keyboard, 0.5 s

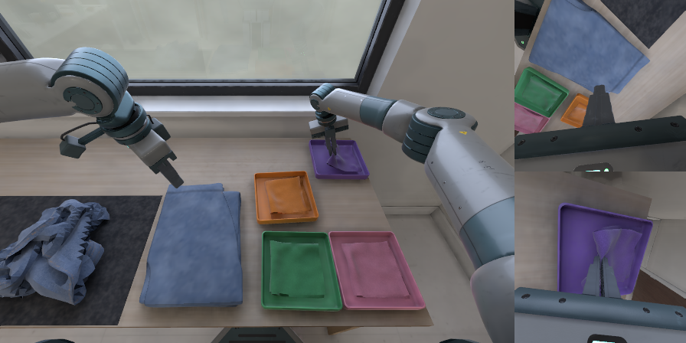R 308 607 632, 36 93 -1, 93 -36 -1, 4. L -192 396 315, 12 98 13, -72 0 69, 0. Base. Head 0 49. Camera 655, 0 75 66, 100 0 0

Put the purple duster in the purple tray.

R> a9 f10 l2 x2
